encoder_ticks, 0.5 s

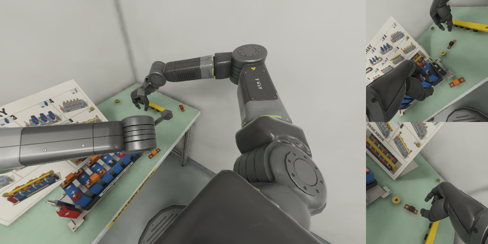R joints 110 52 -115 97 86 -40 19, 560 -231 107, 0 0 -100, 88 48 1, 11, tips 15 28 125, 15 66 126, 6 44 74, -10 40 66, -21 39 60. L joints 104 -3 -98 111 65 -99 122, 361 -96 120, 0 1 -100, -99 -15 0, 13, tips 15 -27 124, 15 -67 125, 7 -43 72, -10 -40 64, -22 -39 58. Torso joints 263. Base. Head -42 45. Camera 85 -57 531, 48 -47 -74, -67 -74 4
3296,2643,734,3147,3031,1589,2266,11,15,28,125,15,66,126,6,44,74,-10,40,66,-21,39,60,3228,2013,932,3311,2788,926,3437,13,15,-27,124,15,-67,125,7,-43,72,-10,-40,64,-22,-39,58,263,0,0,2048,1571,2561

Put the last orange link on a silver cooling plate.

3296,2642,735,3147,3031,1588,2268,12,15,28,125,15,66,126,6,44,74,-10,40,65,-21,39,59,3085,1917,950,3185,2655,897,3366,13,15,-27,124,15,-66,125,7,-44,74,-10,-40,65,-21,-39,59,262,0,0,2048,1573,2561
